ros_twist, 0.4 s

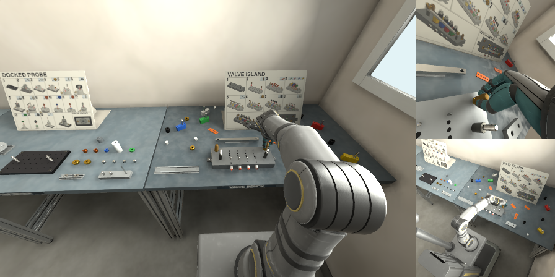R 482 -118 60, -1 2 -100, 64 -77 -2, 9, tips 13 28 104, 19 49 106, 3 51 105. Base. Camera 22 156 552, 72 -2 -69, -3 -100 0

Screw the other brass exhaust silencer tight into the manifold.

twist: {linear: {x: 0.001, y: -0.005, z: 0.003}, angular: {x: 0.00, y: -0.01, z: -2.09}}
gripper: {position: 0.000}
thumb: {thumb_x: 0.000, thumb_y: 0.000, thumb_z: 0.000}
index: {index_x: 0.000, index_y: 0.000, index_z: 0.000}
middle: {middle_x: 0.000, middle_y: 0.000, middle_z: 0.000}
cmd_vel: {linear: {x: 0.000, y: 0.000}, angular: {z: 0.000}}
